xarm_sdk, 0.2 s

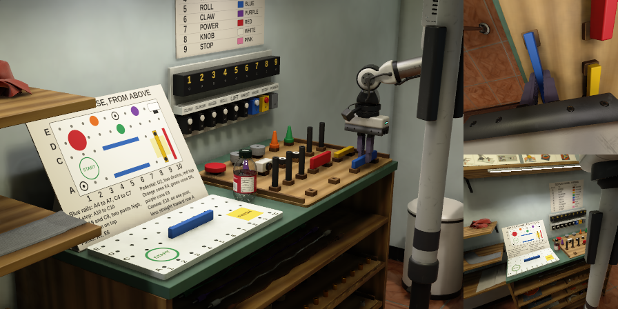R 649 -119 36, 0 1 -100, 90 43 0, 11. Base. Camera -830 1109 568, 85 -46 -27, -48 -88 1
arm.set_servo_cartesian([648.9, -119.0, 36.1, 179.9, -0.5, 115.7])
arm.set_gripper_position(84)
base.move(0.0, 0.0, 0.0)

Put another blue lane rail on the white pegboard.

arm.set_servo_cartesian([647.2, -115.8, 59.1, 179.9, -0.5, 115.7])
arm.set_gripper_position(0)
